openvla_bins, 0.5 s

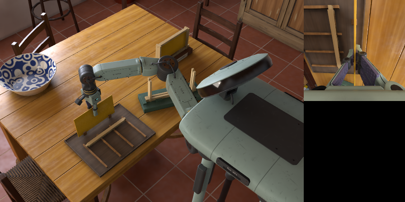R -282 55 1711, 2 70 71, -70 -50 51, 2. Camera 1406, 1 -68 -74

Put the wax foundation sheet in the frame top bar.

173 89 107 129 137 138 0
